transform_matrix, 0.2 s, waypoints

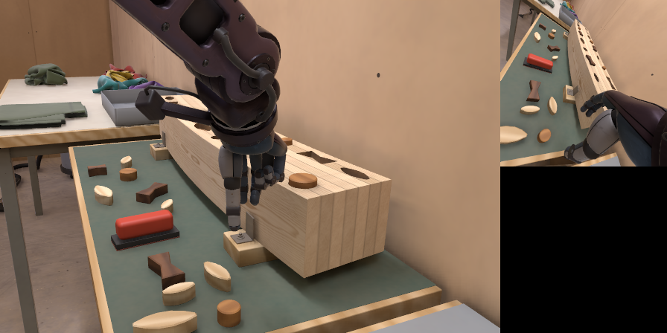R 398 -264 922, 0 0 -100, 58 82 0, 59, tips 12 3 104, 20 75 105, 5 75 105, -8 33 56, -18 33 50. Base. Camera 215 -708 1126, 38 87 -31, 92 -39 1
matrix: -0.817 0.577 0.000 0.398 0.577 0.817 -0.001 -0.264 -0.001 0.000 -1.000 0.922; gripper: 0.059; thumb: 0.012 0.003 0.104; index: 0.020 0.075 0.105; middle: 0.005 0.075 0.105; ring: -0.008 0.033 0.056; little: -0.018 0.033 0.050
base: 0.000 0.000 0.000

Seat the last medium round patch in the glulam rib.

matrix: -0.768 0.640 0.004 0.388 0.640 0.768 -0.001 -0.250 -0.004 0.002 -1.000 0.830; gripper: 0.060; thumb: 0.012 0.003 0.105; index: 0.020 0.076 0.105; ring: -0.008 0.034 0.056; little: -0.018 0.033 0.049
